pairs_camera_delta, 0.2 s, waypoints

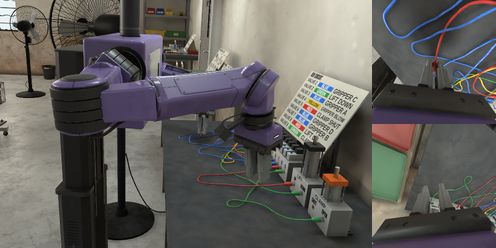R 161 110 776, 10 90 42, -64 -26 72, 23. L 71 33 1524, -11 99 2, 98 11 -17, 11. Base. Camera 541, 5 -95 -30

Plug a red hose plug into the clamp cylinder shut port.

R: position x=+0 y=+0 z=+0 rotation rx=+0.0 ry=+0.3 rz=+0.1 | L: position x=+4 y=+0 z=-12 rotation rx=+0.2 ry=-2.0 rz=-0.6 grip=-11 | base forward=+0 left=+0 turn_left=+0.0
